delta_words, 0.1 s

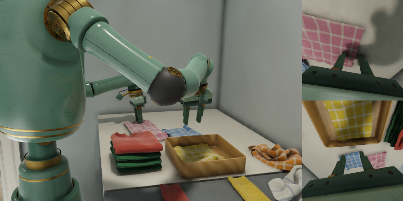R 153 306 960, -4 97 25, -94 5 -34, 43. L -56 408 1276, 13 99 -2, -29 5 95, 40. Base. Camera 1222, 0 24 97, 100 -1 0

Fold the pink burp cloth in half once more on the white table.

R right 0 L right 1 down 1 near 1 tipaway 0 close 5 B500500500
